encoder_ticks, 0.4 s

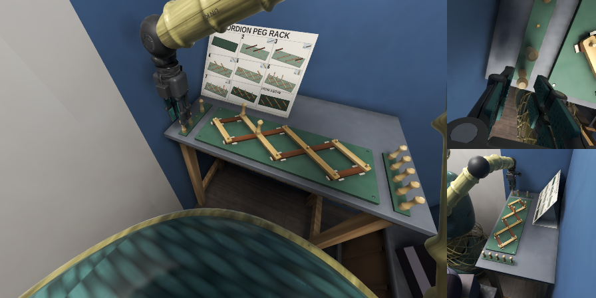R joints 135 -14 74 95 136 65 88, 442 384 75, 0 0 -100, 6 -100 0, 32. Torso joints 454. Base. Camera 118 36 435, 56 30 -77, 47 -88 0
3580,1893,2890,3129,3590,2792,3051,32,454,0,0,2048

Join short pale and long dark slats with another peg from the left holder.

3574,1889,2883,3135,3583,2779,3055,32,453,0,0,2048
